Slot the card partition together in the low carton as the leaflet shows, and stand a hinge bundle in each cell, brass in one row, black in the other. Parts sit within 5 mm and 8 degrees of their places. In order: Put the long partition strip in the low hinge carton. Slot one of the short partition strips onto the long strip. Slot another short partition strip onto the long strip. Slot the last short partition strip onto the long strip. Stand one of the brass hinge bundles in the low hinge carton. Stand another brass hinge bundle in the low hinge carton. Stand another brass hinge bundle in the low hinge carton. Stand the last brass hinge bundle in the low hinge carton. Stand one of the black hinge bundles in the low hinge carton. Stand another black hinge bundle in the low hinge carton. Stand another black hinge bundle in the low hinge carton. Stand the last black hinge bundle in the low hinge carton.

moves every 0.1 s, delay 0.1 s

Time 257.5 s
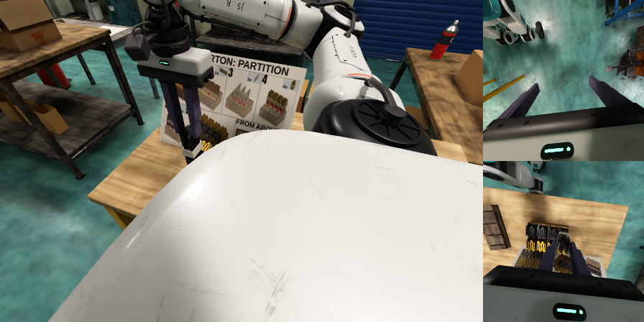C546 R471578347500600499407501537032e542533361 L389541148500600501466501406128e454493114 E430546

R500504500
R500502500
R500500500
hold
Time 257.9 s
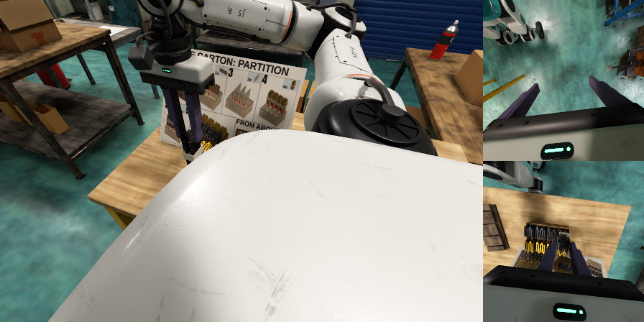C546 R471580347500600499407501537032e542533361 L389541148500600501466501406128e454493114 E430546

hold
R500498499
hold
hold
R500498500
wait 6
R500499499
R500500499
R500501500
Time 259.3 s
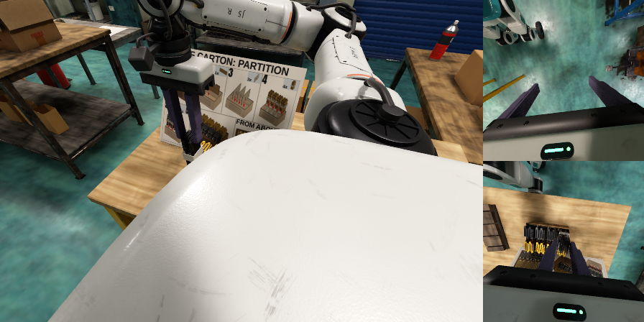C546 R471581347500600499407501537032e542533361 L389541148500600501466501406128e454493115 E430546

R500501500
R500501500
R500501499
R500500499
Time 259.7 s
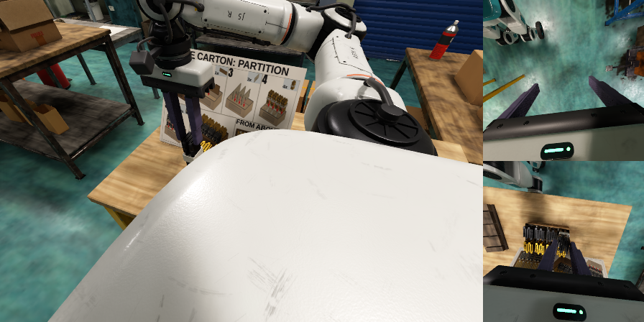C546 R471582347500600499407501538032e543534361 L389541148500600501466501406128e454493115 E430546

R500500500
hold
R500499500
R500500500
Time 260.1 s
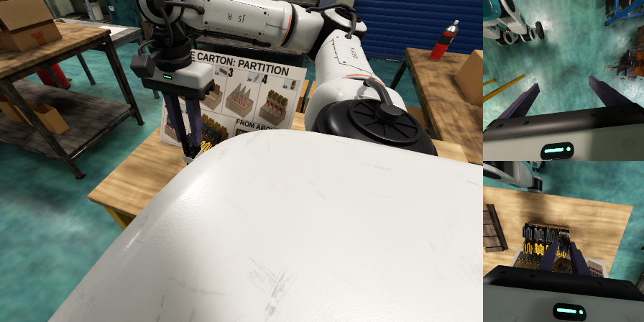C546 R471583347500600499407501537032e543534361 L389541148500600501466501406128e454493115 E430546

R500500500
R500500500
R500500499
hold
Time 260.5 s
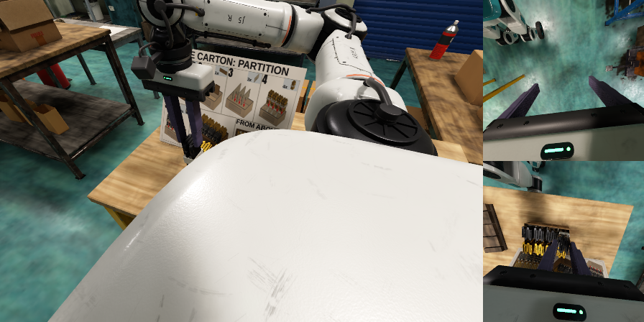C546 R471584347500600499407501537032e543534361 L389541148500600501466501406128e454493115 E430546

hold
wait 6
R500499500
R500501500
R500504500
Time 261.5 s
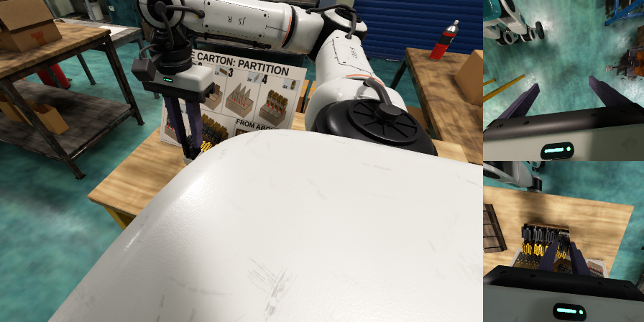C546 R471584347500600499407501537032e543534361 L389541148500600501466501406128e454493115 E430546

R500505499
R500506499
R500508500
R501509500
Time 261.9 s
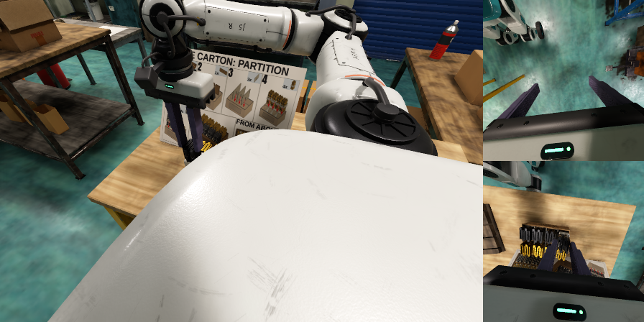C546 R471588347500600499407501537032e544534361 L389541148500600501466501406128e454493115 E430546

R501509500
R501508500
R500508499
R500508500
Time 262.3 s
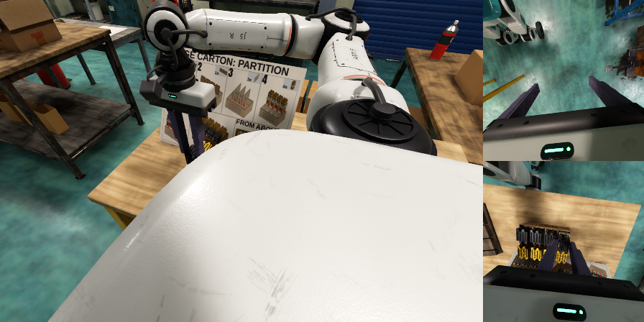C546 R471593347500600499407501537032e545535361 L389541148500600501466501406128e454493115 E430546

R500508500
R500507500
R500505499
R500503499
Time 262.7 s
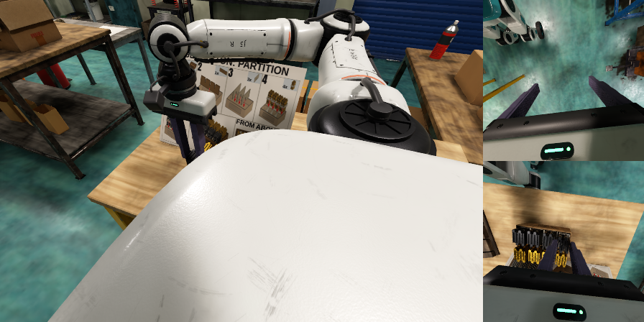C546 R471597347500600499407501538032e545535360 L389541148500600501466501406128e454493114 E430546

R500501499
hold
hold
R500498500
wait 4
R500500500500500500514
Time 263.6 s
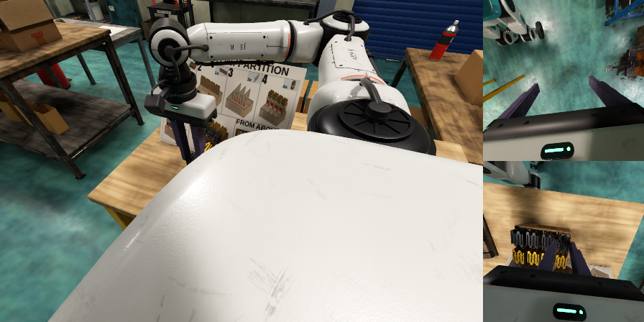C546 R471598347500600499407501538032e545535360 L389541148500600501466501406128e454493115 E430546

R500500500500500500512
hold
hold
hold
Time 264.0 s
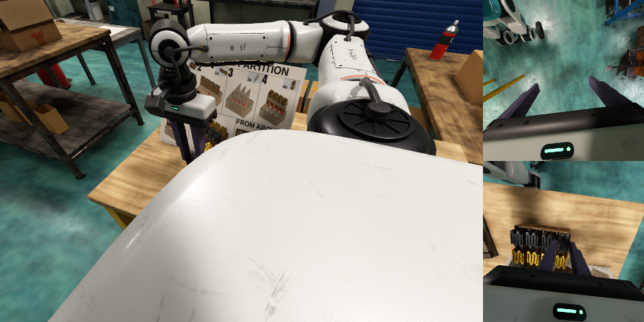C546 R471598347500600499407501538038e545535361 L389541148500600501466501406128e454493115 E430546

hold
hold
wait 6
R501495500
R501490499
